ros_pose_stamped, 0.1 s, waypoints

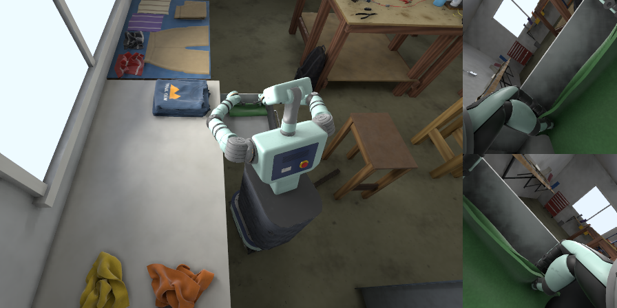R 649 -175 698, 11 -3 -99, 95 -30 11, 3, tips 3 23 104, 18 36 103, 3 41 107. L 710 25 698, 13 7 -99, -94 31 -11, 1, tips 17 -26 105, 18 -40 105, 3 -39 106. Base. Camera -399 516 1932, 48 -23 -85, -35 -94 6
right_pose: {position: {x: 0.6488, y: -0.1747, z: 0.6976}, orientation: {x: 0.805, y: 0.591, z: 0.033, w: 0.044}}
right_gripper: {position: 0.0027}
right_thumb: {thumb_x: 0.0035, thumb_y: 0.0235, thumb_z: 0.1039}
right_index: {index_x: 0.0175, index_y: 0.0360, index_z: 0.1033}
right_middle: {middle_x: 0.0031, middle_y: 0.0415, middle_z: 0.1068}
left_pose: {position: {x: 0.7102, y: 0.0246, z: 0.6976}, orientation: {x: -0.586, y: 0.807, z: -0.012, w: 0.075}}
left_gripper: {position: 0.0010}
left_thumb: {thumb_x: 0.0168, thumb_y: -0.0259, thumb_z: 0.1055}
left_index: {index_x: 0.0183, index_y: -0.0403, index_z: 0.1049}
left_middle: {middle_x: 0.0030, middle_y: -0.0387, middle_z: 0.1059}
base: {forward: 0.0000, left: 0.0000, turn_left: 0.000}

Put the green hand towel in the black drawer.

right_pose: {position: {x: 0.6682, y: -0.1798, z: 0.6816}, orientation: {x: 0.803, y: 0.590, z: 0.050, w: 0.071}}
right_gripper: {position: 0.0009}
right_thumb: {thumb_x: 0.0175, thumb_y: 0.0630, thumb_z: 0.0855}
right_index: {index_x: 0.0140, index_y: 0.0162, index_z: 0.0898}
right_middle: {middle_x: 0.0051, middle_y: 0.0256, middle_z: 0.0971}
left_pose: {position: {x: 0.7296, y: 0.0195, z: 0.6816}, orientation: {x: -0.585, y: 0.805, z: -0.038, w: 0.093}}
left_gripper: {position: 0.0000}
left_thumb: {thumb_x: 0.0182, thumb_y: -0.0651, thumb_z: 0.0842}
left_index: {index_x: 0.0134, index_y: -0.0158, index_z: 0.0900}
left_middle: {middle_x: 0.0052, middle_y: -0.0265, middle_z: 0.0978}
